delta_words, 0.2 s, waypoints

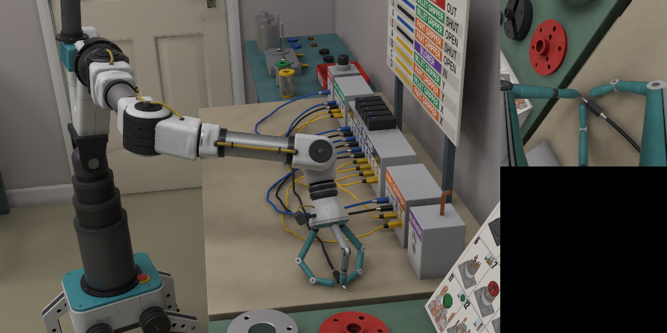R 135 887 1160, 12 83 -54, -18 56 81, 24, tips 0 -17 166, 17 9 166, -16 8 166. Base. Camera 877, -3 45 89, 100 6 0

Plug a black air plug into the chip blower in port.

R left 1 down 2 tipaway 0 open 6t500499500i501505503m499505503 B500500500
